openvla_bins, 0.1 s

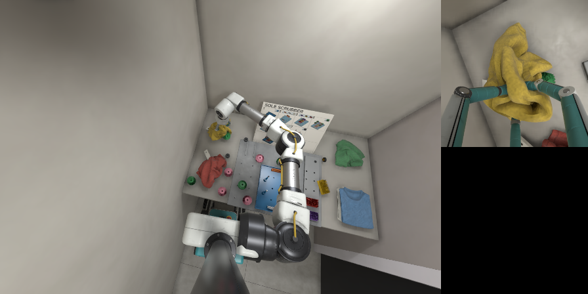R 1 -140 1173, -6 17 98, 42 90 -13, 8, tips 0 -5 199, 10 7 199, -11 8 199. Base. Camera 1920, 0 -40 -92

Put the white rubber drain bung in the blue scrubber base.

128 126 124 128 128 128 53 128 128 128 128 128 128 128 128 128 128 128 128
